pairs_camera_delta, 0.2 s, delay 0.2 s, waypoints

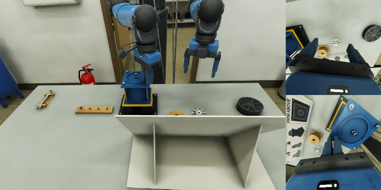R 20 -57 642, 6 78 63, -57 -49 66, 9. L 223 -94 661, 6 78 63, 92 20 -33, 94. Camera 525, -6 -78 -63

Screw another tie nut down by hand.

R: position x=+1 y=+0 z=-1 rotation rx=+0.2 ry=+1.3 rz=+0.4 grip=+1 | L: position x=+1 y=+0 z=+1 rotation rx=-0.1 ry=-0.2 rz=+0.0
